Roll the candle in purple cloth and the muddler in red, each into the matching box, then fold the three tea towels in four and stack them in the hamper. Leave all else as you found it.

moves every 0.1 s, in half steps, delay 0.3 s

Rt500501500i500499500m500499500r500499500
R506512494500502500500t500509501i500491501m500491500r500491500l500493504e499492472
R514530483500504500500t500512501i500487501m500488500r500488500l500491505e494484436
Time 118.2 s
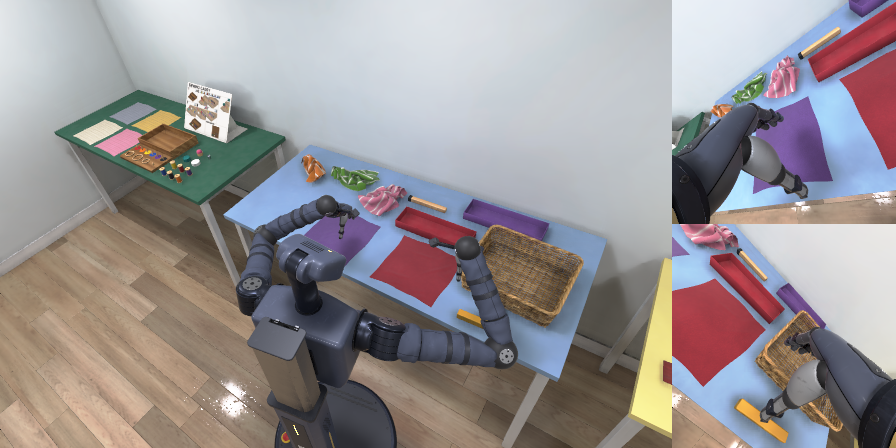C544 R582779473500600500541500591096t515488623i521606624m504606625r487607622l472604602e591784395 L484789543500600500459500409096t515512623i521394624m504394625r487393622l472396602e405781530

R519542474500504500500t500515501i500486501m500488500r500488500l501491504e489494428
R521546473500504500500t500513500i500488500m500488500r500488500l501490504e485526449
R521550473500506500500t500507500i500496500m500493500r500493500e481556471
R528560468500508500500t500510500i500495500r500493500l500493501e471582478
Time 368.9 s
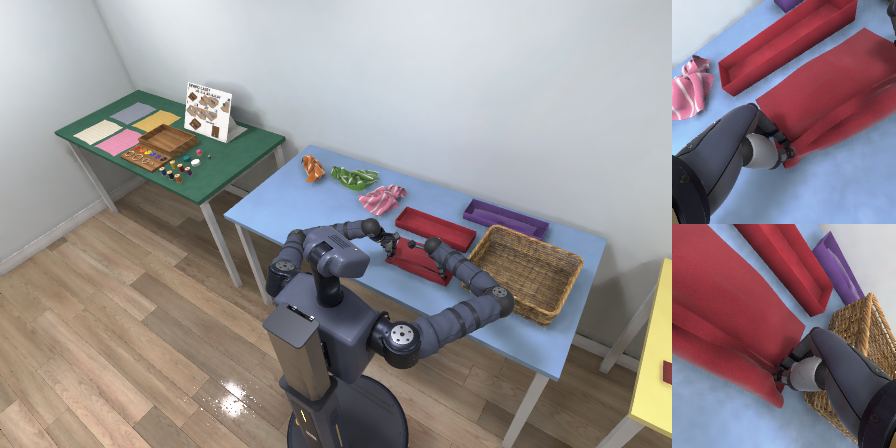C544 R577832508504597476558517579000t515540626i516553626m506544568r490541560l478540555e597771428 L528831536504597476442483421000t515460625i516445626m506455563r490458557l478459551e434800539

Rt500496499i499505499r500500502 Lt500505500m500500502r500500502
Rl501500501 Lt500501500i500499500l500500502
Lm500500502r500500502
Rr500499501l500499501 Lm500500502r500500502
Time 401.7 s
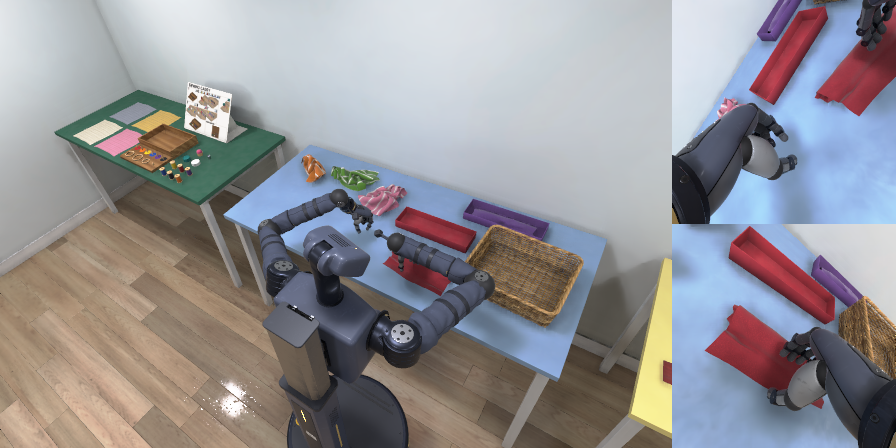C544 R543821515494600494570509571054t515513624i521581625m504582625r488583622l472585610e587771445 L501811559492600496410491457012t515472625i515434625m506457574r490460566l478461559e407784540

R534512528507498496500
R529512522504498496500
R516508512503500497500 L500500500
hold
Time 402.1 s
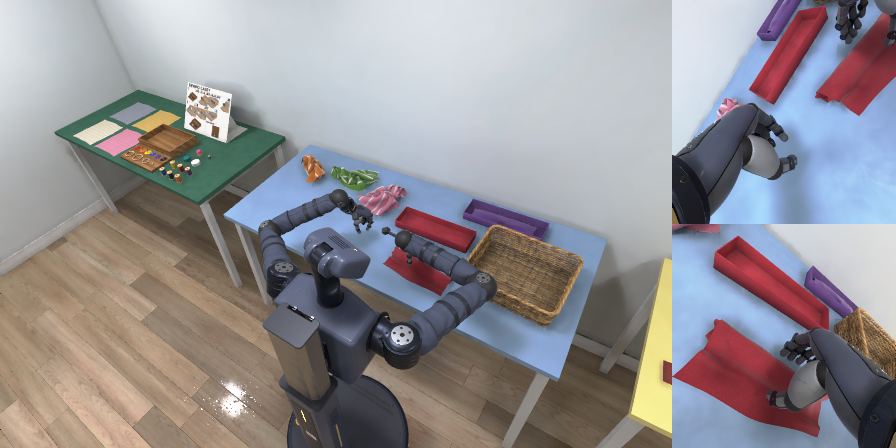C544 R552822522498600499569502572056t515511624i521582625m504582625r488583622l472585610e589771443 L501811559492600496410491457012t515472625i515434625m506457574r490460566l478461559e407785541

hold
hold
R500510500
R500520500
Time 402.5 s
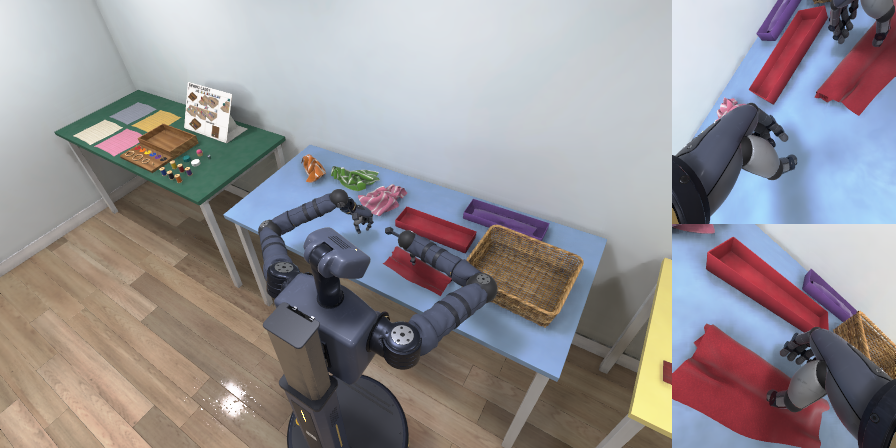C544 R555823525500600500569500573056t515511624i521582625m504582625r488583622l472585610e589772443 L501811559492600496410491457012t515472625i515434625m506457574r490460566l478461559e407785541

R500530500
R500532500e497508503
R500532500499498499500e497506503
R500524500
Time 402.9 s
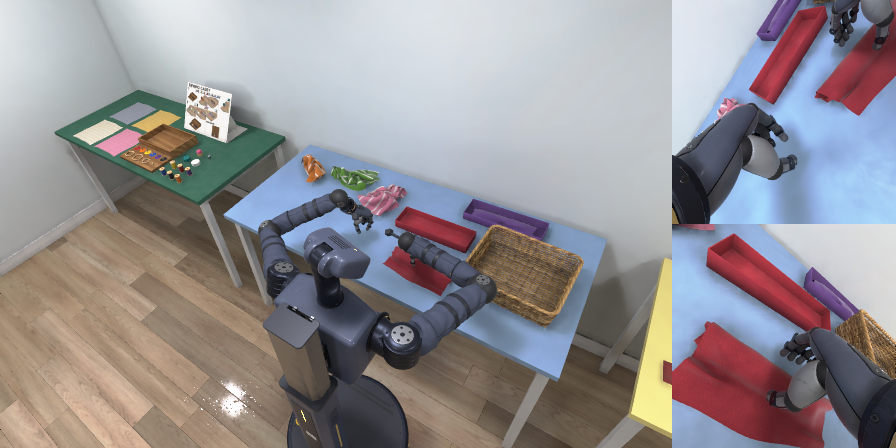C544 R555826525500600500569500573056t515511624i521582625m504582625r488583622l472585610e589773443 L501811559492600496410491457012t515472625i515434625m506457574r490460566l478461559e407785541

R500516500
hold
hold
hold
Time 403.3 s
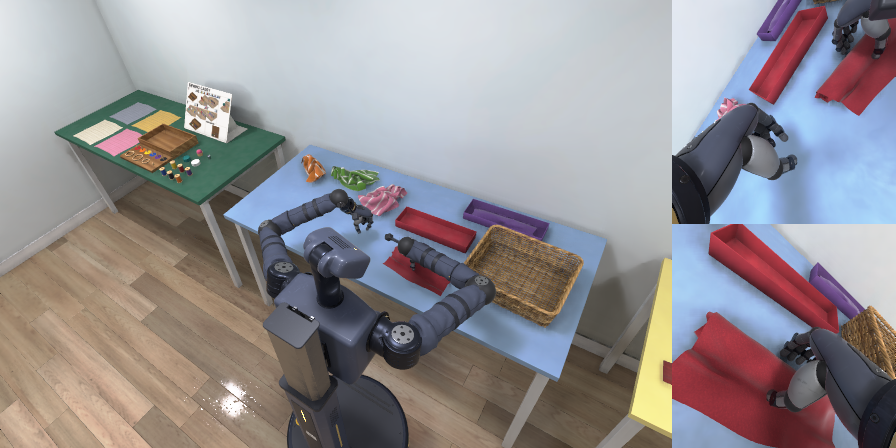C544 R555832525500600499568500573056t515511624i521582625m504582625r488583622l472585610e588776443 L501811559492600496410491457012t515472625i515434625m506457574r490460566l478461559e407785540

Rt500506500i500495500m500495500r500495500l500496500
hold
Ri500495500m500495500r500495500
Rt500504500i500495500m500495500r500495500l500497499
Rt500504500i500495500m500495500r500495500
Ri500495500m500495500r500495500l500496500
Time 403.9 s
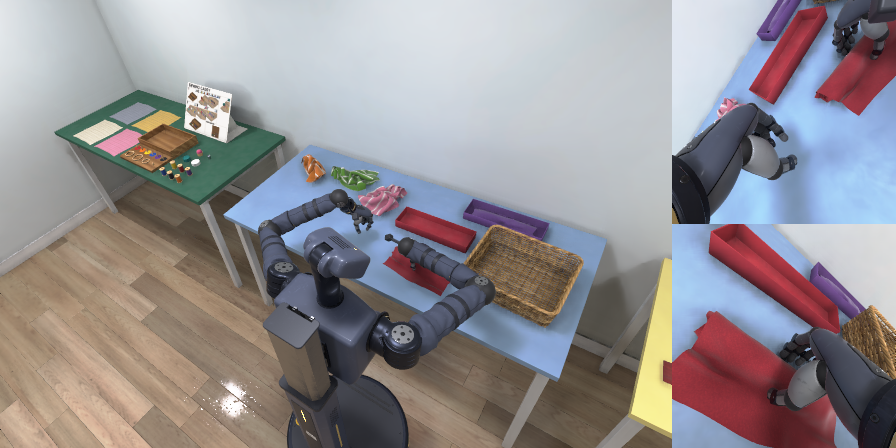C544 R555833525500600500568500573048t515515624i521578625m504579625r488580622l472582610e588776443 L501811559492600496410491457012t515472625i515434625m506457574r490460566l478461559e407785540

Rt500504500i500495500m500495500r500494500l500494500
Ri500495500m500495500r500494500l500494500
Rt499504500i500495500m500495500r500494500l500495500
Rt499504500i500495500m500495500r500494500l500495500
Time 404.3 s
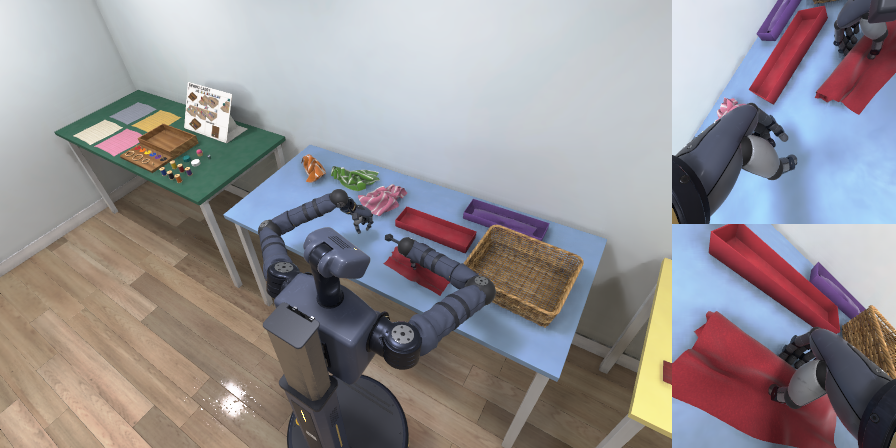C544 R555833525500600500568500573038t515519624i521572625m504573625r488574622l472578609e588776443 L501811559492600496410491457012t515472625i515434625m506457574r490460566l478461559e407785540

Rt500504500i500495500m500495500r500494500l500495500
Rt500505500i500495500m500495500r500494500l500495500
Rt500505500i500494500m500495500r500494500l501495500
Rt500506500i500493500m500495500r500494499l501495500
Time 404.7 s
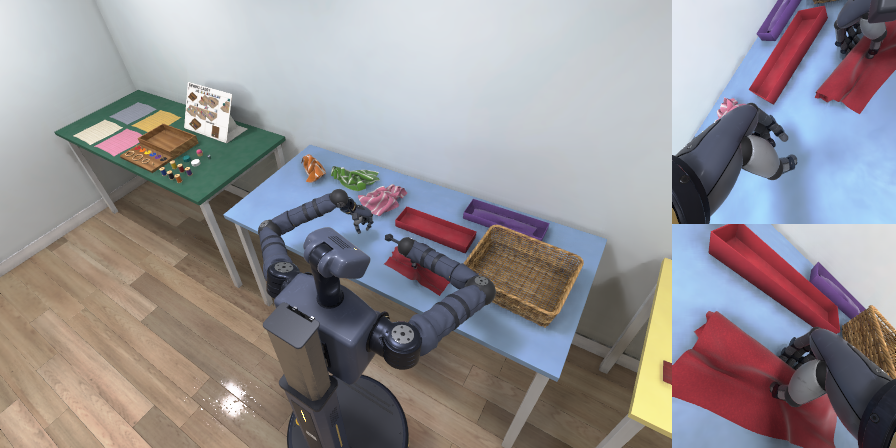C544 R555833525500600500568500573028t515523624i521566625m504566625r488566622l472571609e588776443 L501811559492600496410491457012t515472625i515434625m506457574r490460566l478461559e407785540

Rt500502499i500492499m500494499r500493499l500495500
Ri500491499m500494499r500493499l500495500
Ri500496499m500494500r500493499l500495500
Rm500494500r500493499l500495500
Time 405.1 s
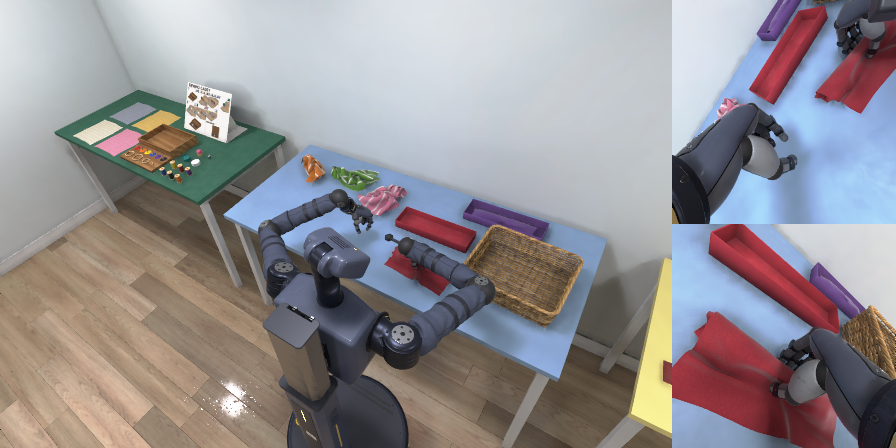C544 R555832525500600500568500573025t515523625i521563627m504562626r487561622l473564609e588776443 L501811559492600496410491457012t515472625i515434625m506457574r490460566l478461559e407785540

Rt500506499m500494499r501493499l500495500
Rm500492498r501493499l500495500
Rr501498499l500495500
Rt499509499i500497499m500497498r501497499
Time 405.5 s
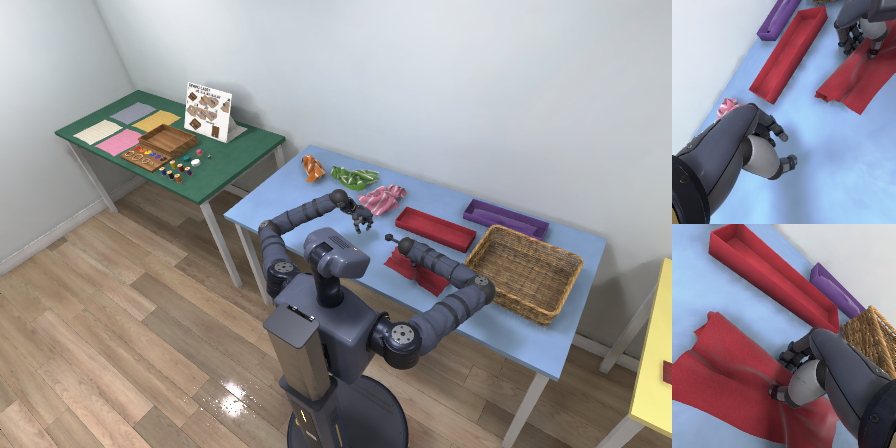C544 R555832525500600500568500573025t516518625i521559626m504557627r487555622l472558609e588776443 L501811559492600496410491457012t515472625i515434625m506457574r490460566l478461559e407785540

Rt499515498i500495498m501496498
Rt500519497i499493498m501495497r500497499
Rt500520497i499492498
Rr500496498
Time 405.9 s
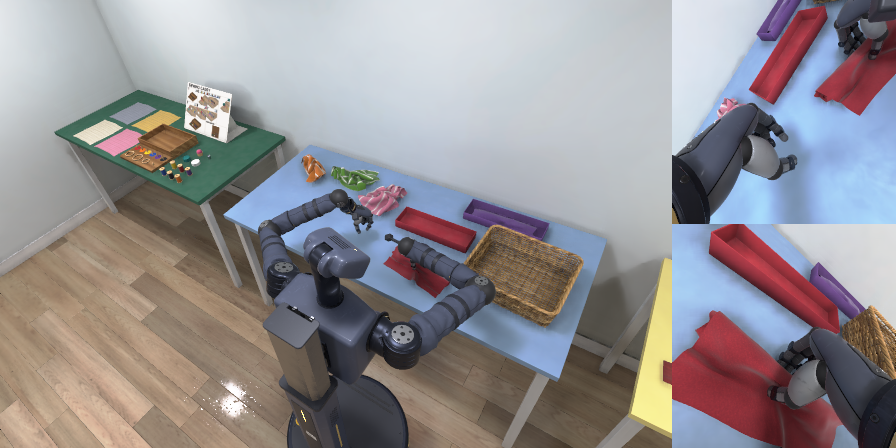C544 R555832525500600500568500573025t516517625i521558626m503555627r487552622l472552609e588776443 L501811559492600496410491457012t515472625i515434625m506457574r490460566l478461559e407785540

Rt500520496m500494497l500499500
Ri500491497m500493497
Rt500521496
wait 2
R500486500 L497498503
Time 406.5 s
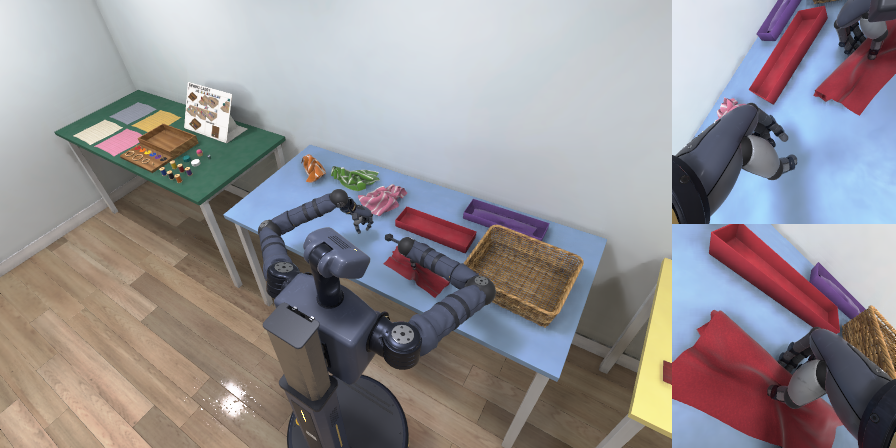C544 R555832525500600500568500573024t517518625i521557626m504555626r487552622l472550609e588776443 L501811559492600496410491457012t515472625i515434625m506457574r490460566l478461559e407785540

R500470500 L494494506
R500456503i499490497l501499500 L493490510
R500452506 L490488513
R500450508503496500500m501493498 L489486517500502500500
R503450511503494500500 L486484523500506500500
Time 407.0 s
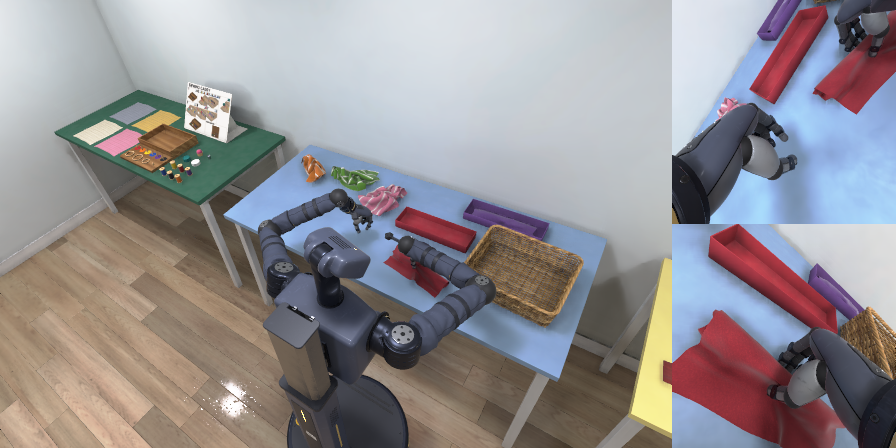C544 R555830525500600500568500573024t517518625i521557626m504555626r487552622l472550609e588775443 L500811560492600496410491457012t515472625i515434625m506457574r490460566l478461559e407785540

R505450518503490497500t499522496 L486482529500510500500
R508452527503488497500m500492497e496470504 L484478534500514500500
R509454534504486499500i500489497 L482476539500514500500
R511458538506486497500 L482474544501514499500
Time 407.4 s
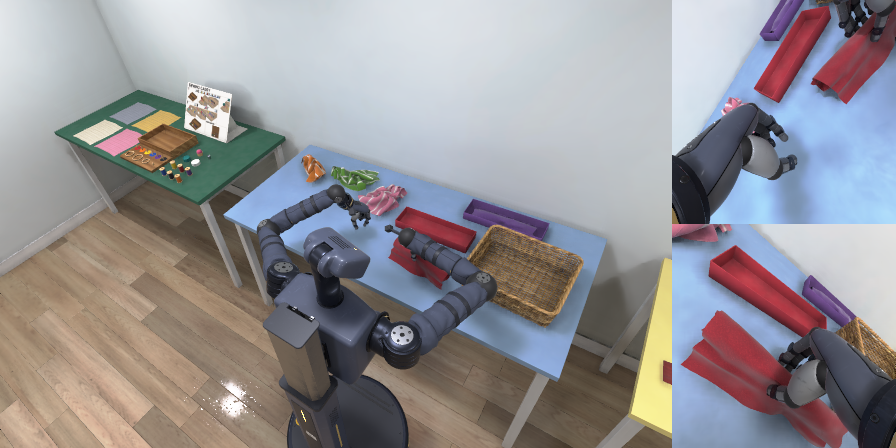C544 R555819527500600501567499575024t518518625i521558627m504554627r487551622l473549609e589770443 L498808563492600496409491459012t515472625i515434625m506457574r490460566l478461559e406784540

R514464541506486497500t498522496i499488496m501491496 L484476546500514500500
R514468544504488499500t498523496 L484474546501512501500
R514474541503490497500 L485476541501510501500
R511480532503492497500 L488480533500508500500
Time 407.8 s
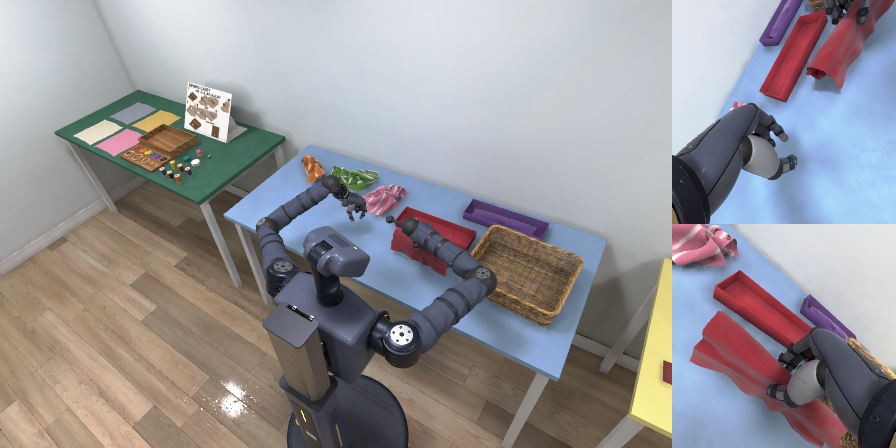C544 R557810533502600504559496581023t518518625i522558627m504555627r487551622l473549609e588765444 L495803572492600497406492468012t515472625i515434625m506457574r490460566l478461559e406781541

R506488520i500488496 L492488520
hold
L500498500
hold
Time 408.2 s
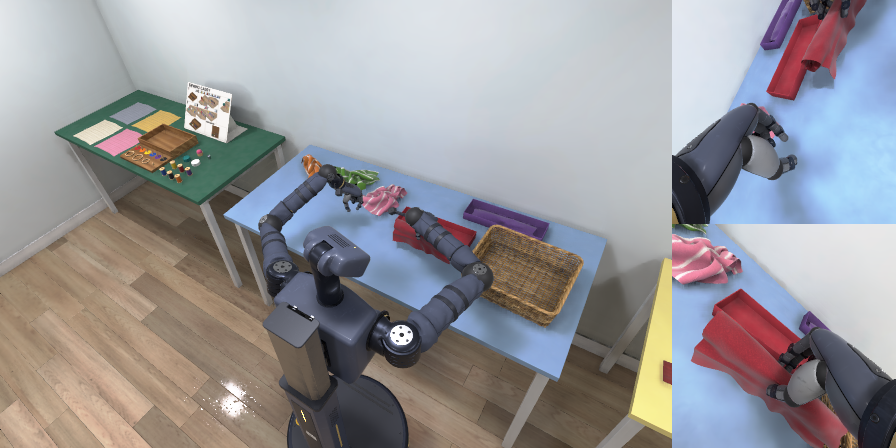C544 R560804542504600506552493585023t518518626i521557627m504554627r487551622l473549609e586763447 L492798581492600498403491476012t515472625i515434625m506457574r490460566l478461559e409778542

hold
hold
hold
hold
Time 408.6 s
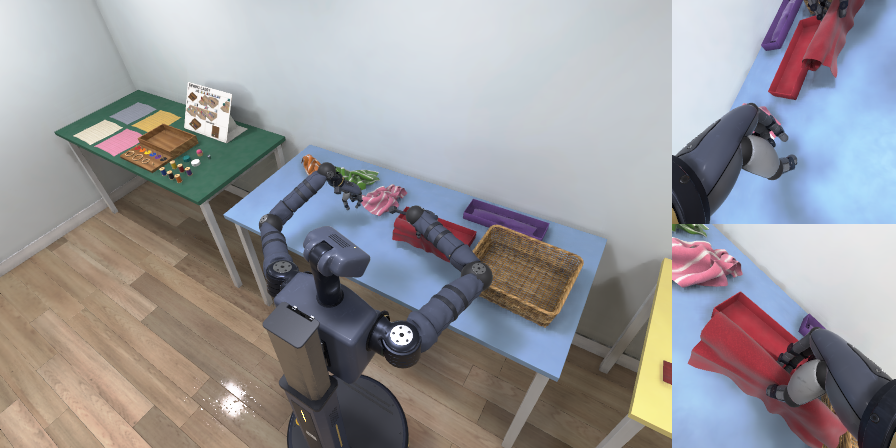C544 R561804543504600506552493585023t518517626i522557627m504554627r487551622l473549609e585763448 L491797582492600498403491476012t515472625i515434625m506457574r490460566l478461559e409778542

hold
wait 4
B507500500
B521500500
B537500500
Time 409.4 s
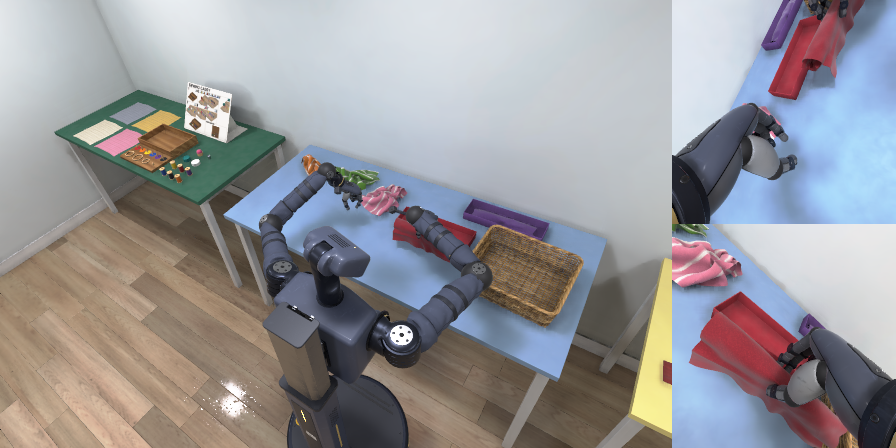C544 R561804543504600506552493585023t518517626i522557627m504554627r487551622l473549609e585763448 L491797582492600498403491476012t515472625i515434625m506457574r490460566l478461559e409778542

B548500499
B550500499
B544500499
B532500500
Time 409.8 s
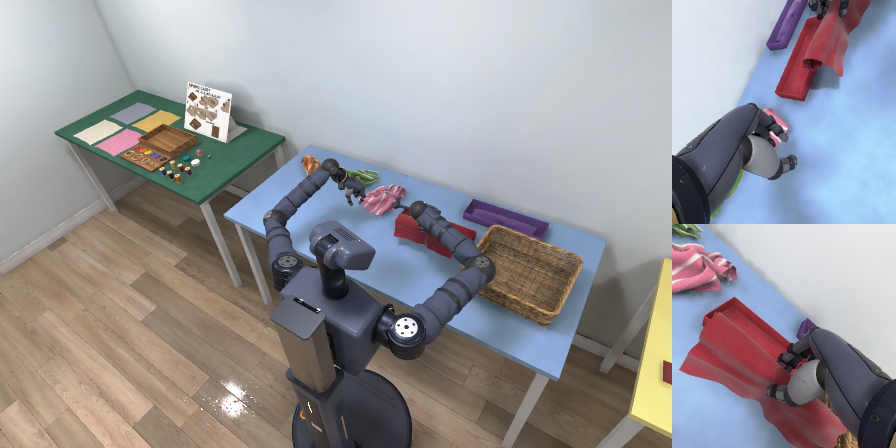C544 R566803552504600507552492585023t518517626i522557627m504554627r487551622l473549609e590763454 L497797590492600498403492476012t515472625i515434625m506457574r490460566l478461559e414778549

B515500500
hold
hold
hold
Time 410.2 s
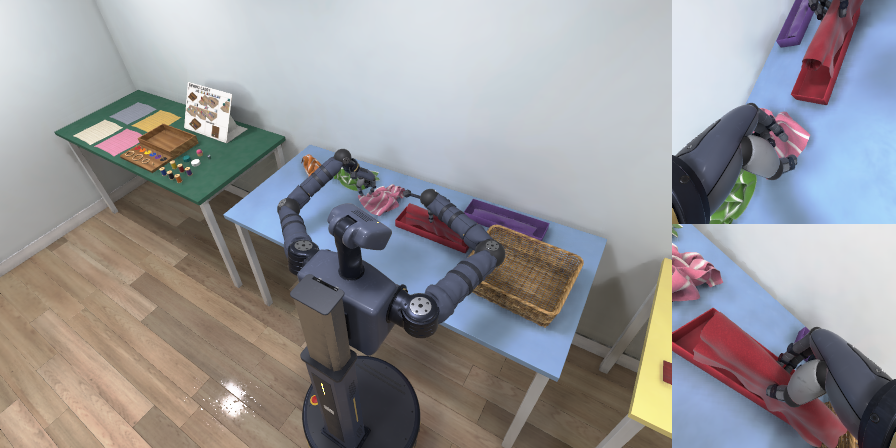C544 R577804566504600506552493585023t518517626i522557627m504554627r487551622l473549609e601763469 L508798604491600497403491476012t515472625i515434625m506457574r490460566l478461559e425778564

hold
hold
hold
hold
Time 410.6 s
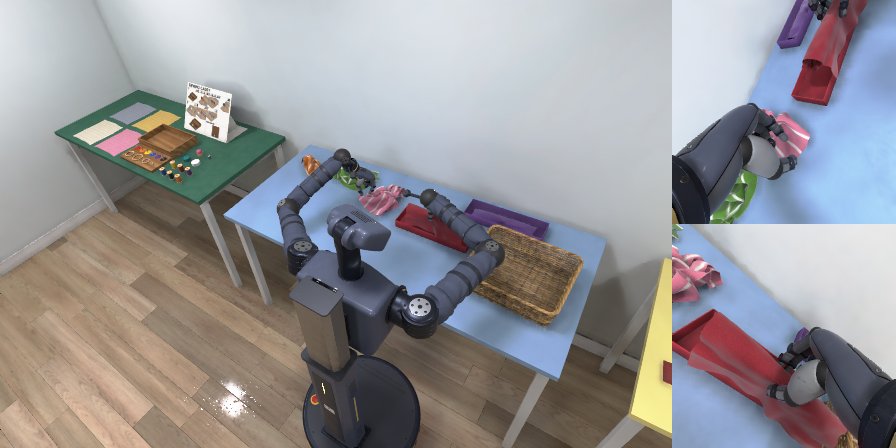C544 R577803565504600507552492585023t518517626i522557627m504554627r487551622l473549609e601763470 L507797603492600498403491476012t515472625i515434625m506457574r490460566l478461559e426778564

hold
hold
hold
hold
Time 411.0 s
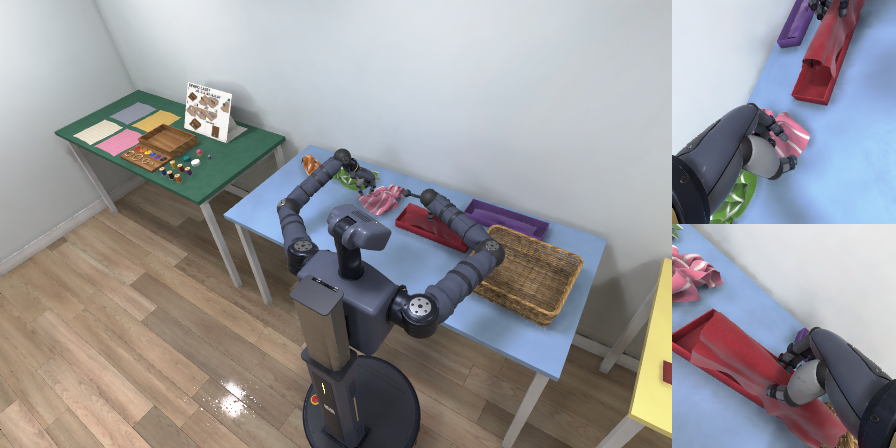C544 R577804565504600506552493585023t518517626i522557627m504554627r487551622l473549609e601763470 L507797604492600498403491476012t515472625i515434625m506457574r490460566l478461559e426778564

hold
hold
hold
hold
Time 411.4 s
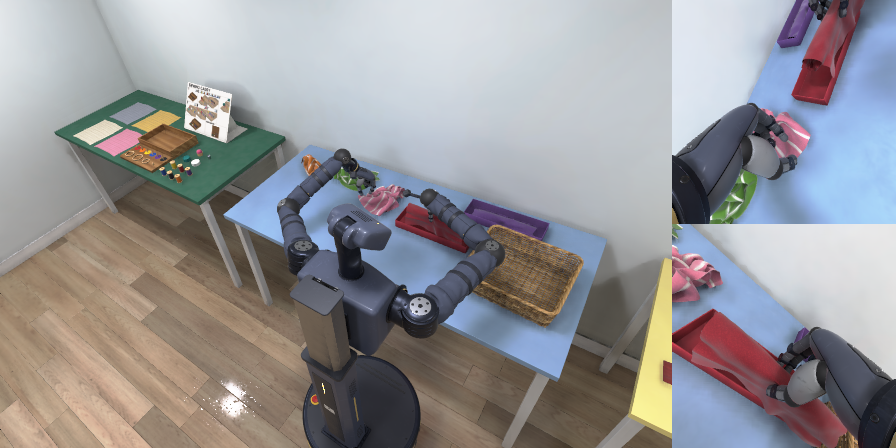C544 R577804565504600506552493585023t518517626i522557627m504554627r487551622l473549609e601763470 L507797604492600498403491476012t515472625i515434625m506457574r490460566l478461559e426778564

hold
hold
hold
hold
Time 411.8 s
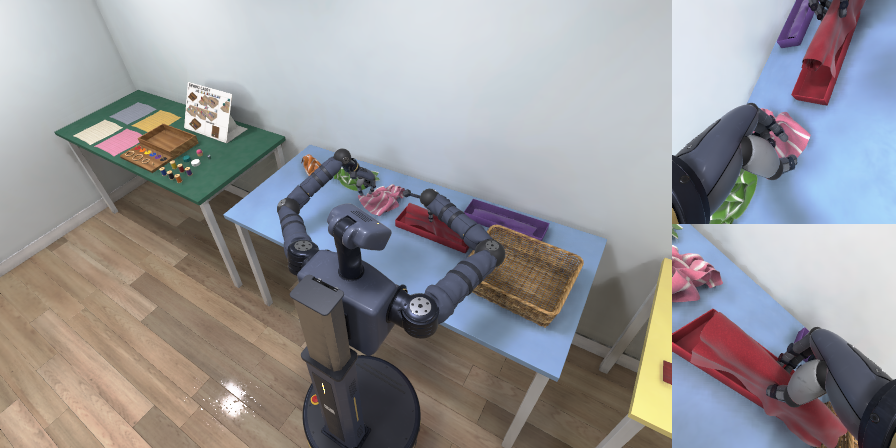C544 R577804565504600506552493585023t518517626i522557627m504554627r487551622l473549609e601763470 L507797604492600498403491476012t515472625i515434625m506457574r490460566l478461559e426778564

hold
hold
hold
hold
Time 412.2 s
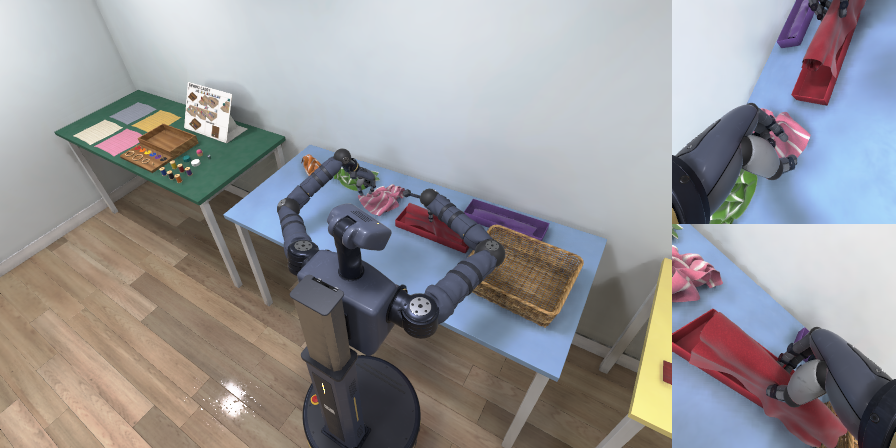C544 R577804565504600506552493585023t518517626i522557627m504554627r487551622l473549609e601763470 L507797604492600498403491476012t515472625i515434625m506457574r490460566l478461559e426778564

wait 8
R506498514501498499500
R513498529
R515500536503498500500
R516500538504496499500
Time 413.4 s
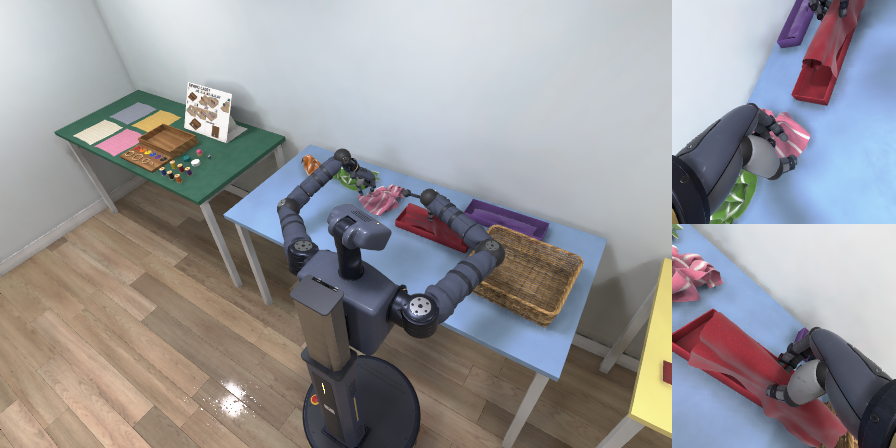C544 R577804565504600506552492585023t518517626i522557627m504554627r487551622l473549609e601763470 L507797604492600498403491476012t515472625i515434625m506457574r490460566l478461559e426778564

R519498538
R519498538504496499500
R519500541504496499500
R521500542504496499500
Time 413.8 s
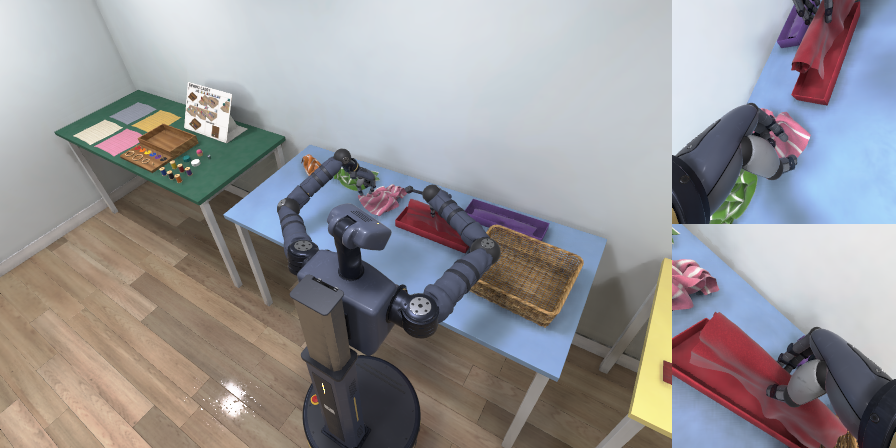C544 R581804574505600508549490586023t518517626i522557627m504554627r487551622l473549609e599764473 L507797604492600498403491476012t515472625i515434625m506457574r490460566l478461559e426778564

R521498542506496497500
R522500541504496496500
R525506543504498496500e471500525
R528514546e464506529
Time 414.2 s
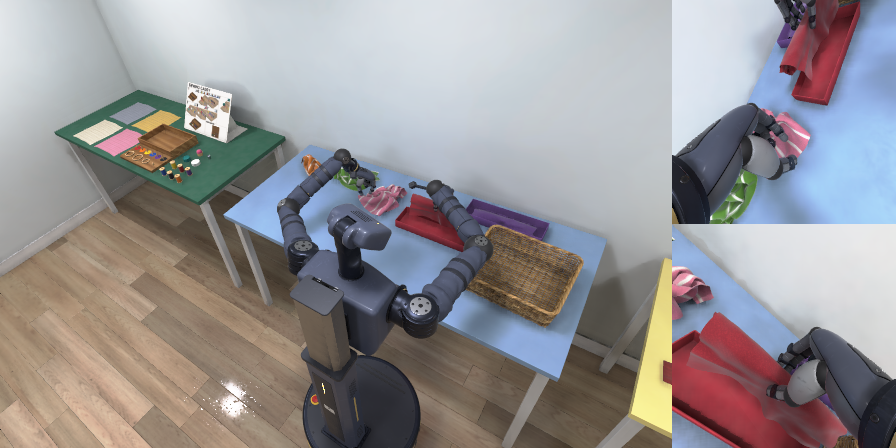C544 R585804583505599511547488588023t518517626i522557627m504554627r487551622l473549609e595765477 L507797604492600498403491476012t515472625i515434625m506457574r490460566l478461559e426778564

R528524543504500499500e465514528
R526534536504500499500e467520523
R516540521504500499500m500491496e482522510
R503540503e500522500
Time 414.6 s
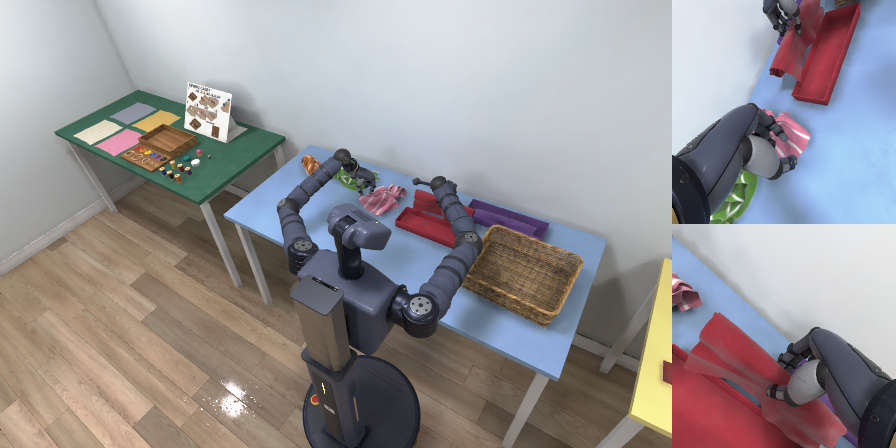C544 R591806592507599513545485588023t518517626i522557627m504554627r487551622l473549609e588766483 L507797604492600498403491476012t515472625i515434625m506457574r490460566l478461559e426778564

R491538486e517522488
R484532476e526514481
R478522468499500501500
R472512462
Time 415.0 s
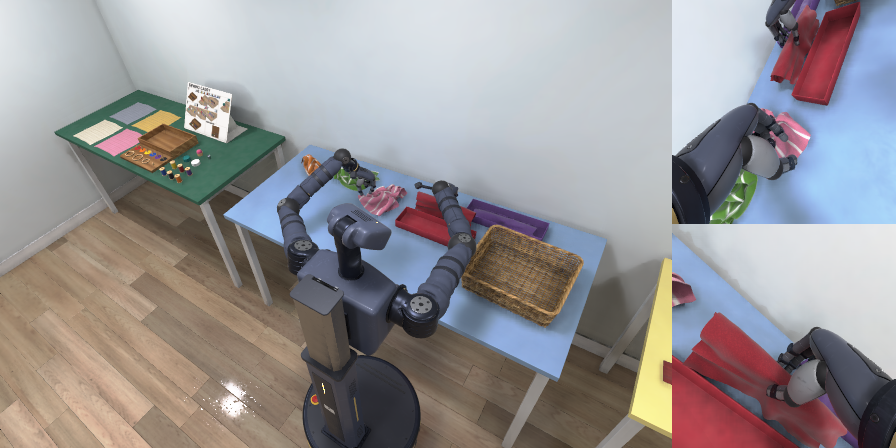C544 R593814595507599515545484588023t518517626i522557627m503554627r487551622l473549609e584770486 L507797604492600498403491476012t515472625i515434625m506457574r490460566l478461559e426778564

R472506460496500501500
R472506460t499525495
R474510464494500503500
R475514468494500503500
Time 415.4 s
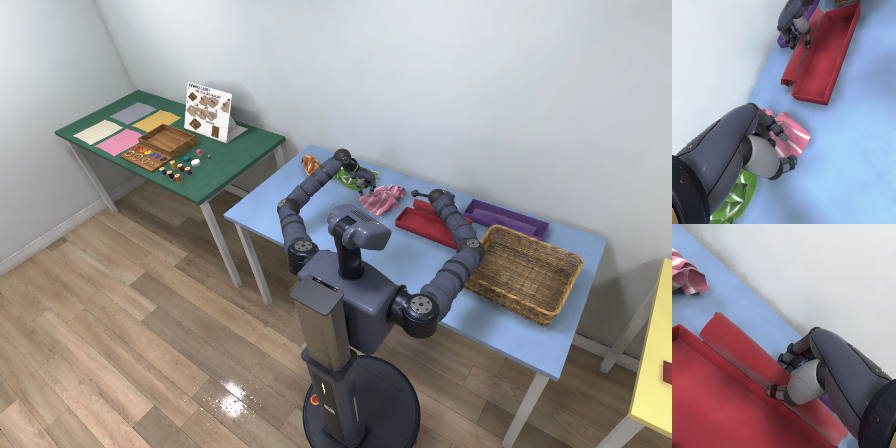C544 R588819589507599514545484588023t517517626i522557627m503554627r487551622l473549609e590773481 L507797604492600498403491476012t515472625i515434625m506457574r490460566l478461559e426778564

R480514472494500503500
R483514475
R490510485497500503500
hold
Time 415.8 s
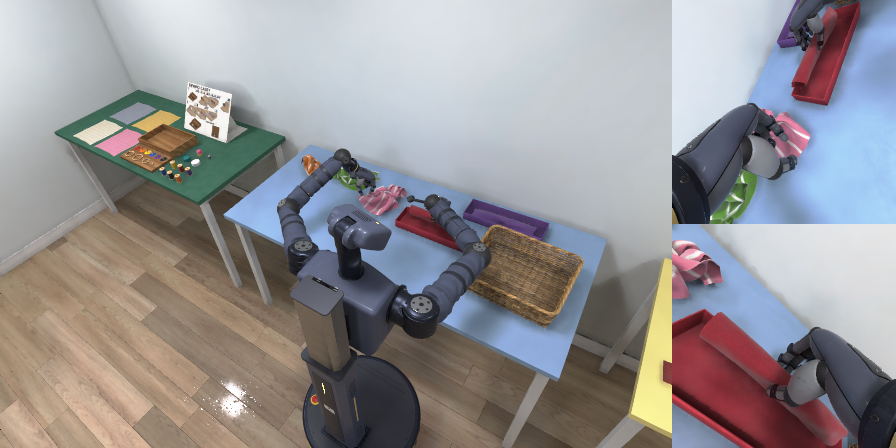C544 R583821581506599511546487588023t518517626i522557627m503554627r487551622l473549609e595774477 L507797604492600498403491476012t515472625i515434625m506457574r490460566l478461559e426778564

hold
hold
hold
hold
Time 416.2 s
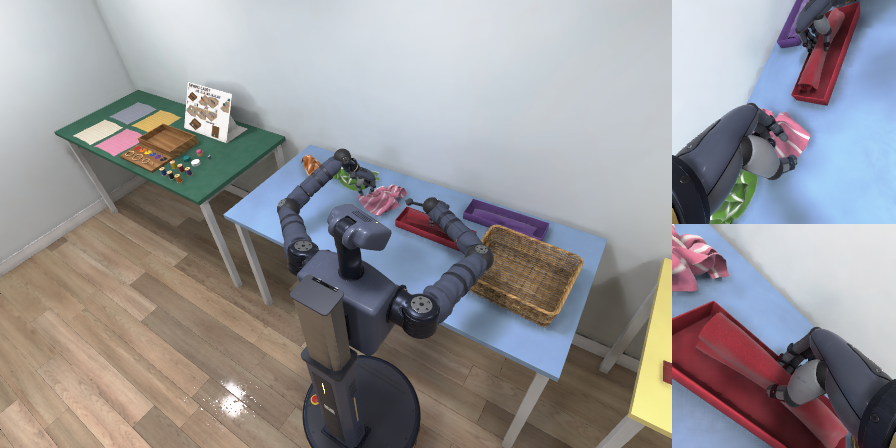C544 R581823578504599510546489588023t518517626i522557627m503554627r487551622l473549609e596775476 L508797604492600498403491476012t515472625i515434625m506457574r490460566l478461559e426778564

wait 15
R497502497497500500500
R496508493496500501500
R493512490496498501500e500496503
R493514490494498503500
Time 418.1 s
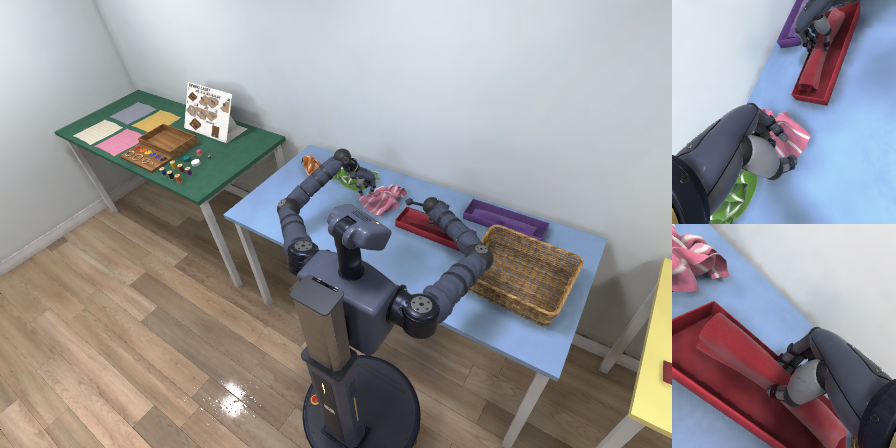C544 R581823578504599509546490588023t518517626i522557627m503554627r487551622l473549609e596775476 L507797604492600498403491476012t515472625i515434625m506457574r490460566l478461559e426778564

R493514493493500504500
R494518492492500503500
R494518492492500503500
R496518493494500503500
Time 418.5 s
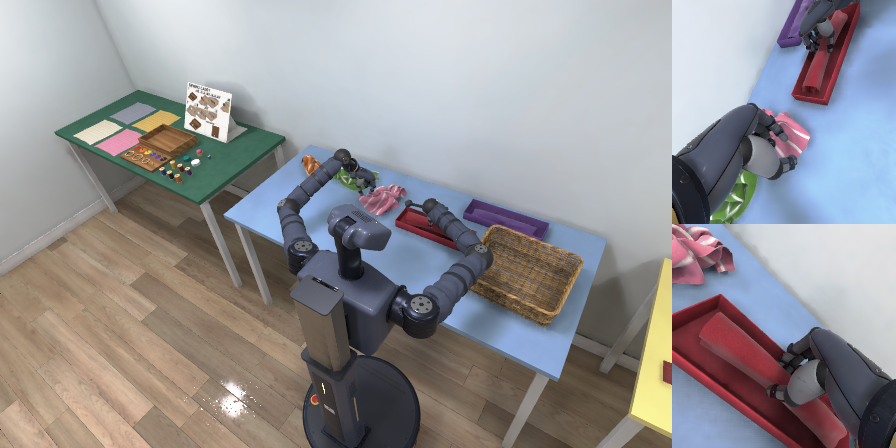C544 R579826576503600505545494589023t518517626i522557627m503554627r487551622l473549609e596775476 L507797604492600498403491476012t515472625i515434625m506457574r490460566l478461559e426778564

R497514497494500503500
R499512499494500503500
R499506499
hold
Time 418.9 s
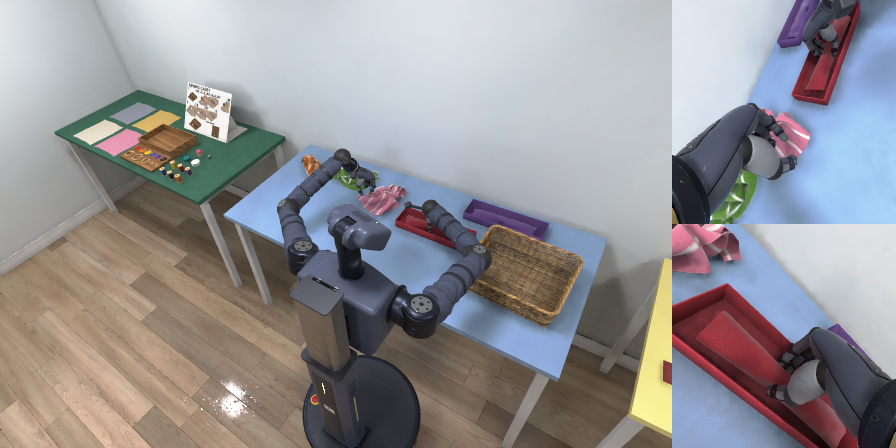C544 R578830575500600500545500589023t518517626i522557627m503554627r487551622l473549609e595776477 L507797604492600498403491476012t515472625i515434625m506457574r490460566l478461559e426778564

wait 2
R501504499t499524495m501492496r501499500l499500500
Rt498517497i499498499m501501499r500507501l498508502
Rt498506498i499512499m500515499r500515501l497521502
Rt497498499i499520499m500521500r500527500l500528500
Rt498494499i500519498m500516498r501520499l501518499
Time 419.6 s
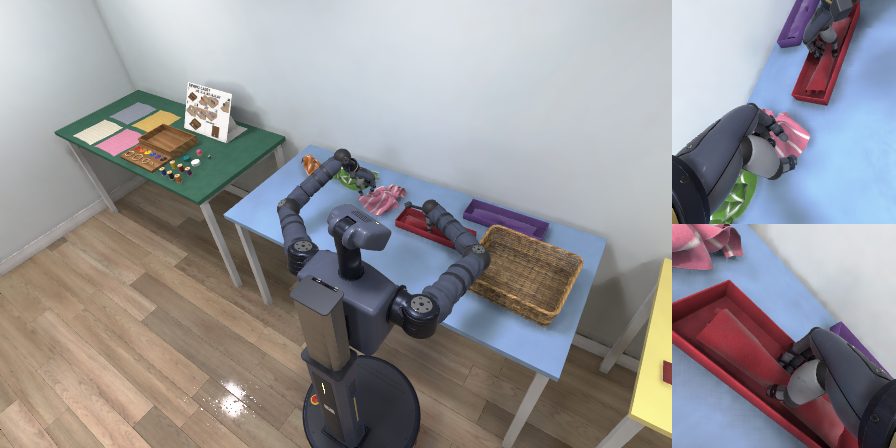C544 R578831575499600498545502589023t518517626i522557627m503554627r487551622l472549609e594777477 L507797604492600498403491476012t515472625i515434625m506457574r490460566l478461559e426778564

Ri500512499m501512498r501512499l502508499
Rt500498500i500503500l501505499
Rm500505500
Ri500499500
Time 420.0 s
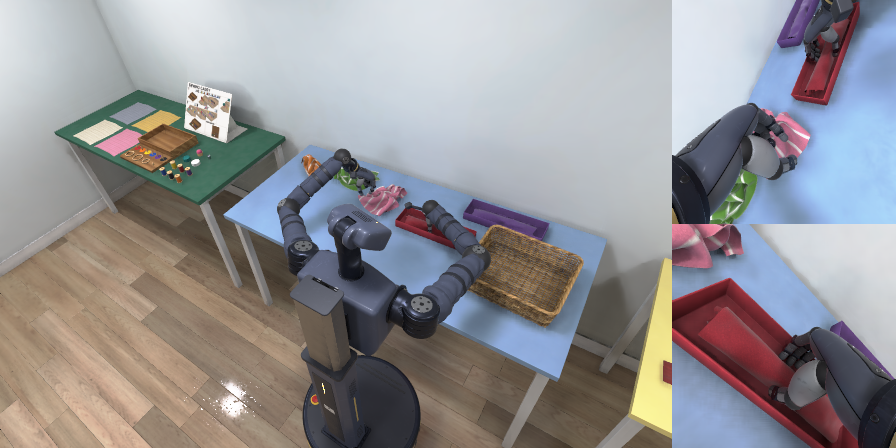C544 R578831575499600498545502589044t515516624i521577625m504574626r488576622l471576610e594777477 L507797604492600498403491476012t515472625i515434625m506457574r490460566l478461559e426778564

hold
Rt500499500m500502500
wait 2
R500484500
R500468500m500502501
R500456500m500500501
